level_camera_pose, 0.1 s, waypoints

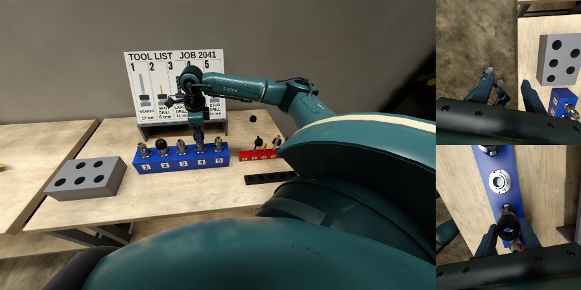R -73 372 415, 0 100 0, -11 0 99, 41. L -502 286 102, 0 100 0, 17 0 99, 50. Base. Head -40 46. Camera 1338, 0 72 70, 100 0 0
R482593354500600500489500599041 L374572276500600500517500599050 B500500500 E500500

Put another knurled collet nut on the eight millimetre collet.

R482595354499600500489500599031 L374572276500600500516500599050 E504500
